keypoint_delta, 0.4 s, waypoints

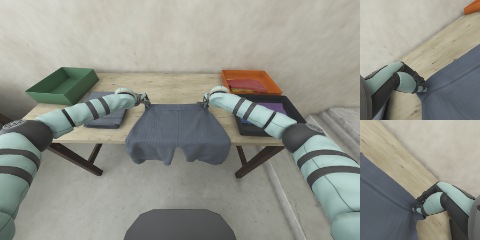R 143 484 516, -7 99 14, 4 -14 99, 0, tips 13 32 105, 17 42 105, 2 38 105. L -183 484 516, 24 96 15, 5 14 -99, 0, tips 12 -33 106, 18 -43 106, 3 -43 106. Base. Head 0 40. Camera 1320, 0 77 64, 100 0 0

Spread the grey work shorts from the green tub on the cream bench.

R500500500t502522491i499485493m502494496 L500500500500501501500500501t503476489i498517492m501508495
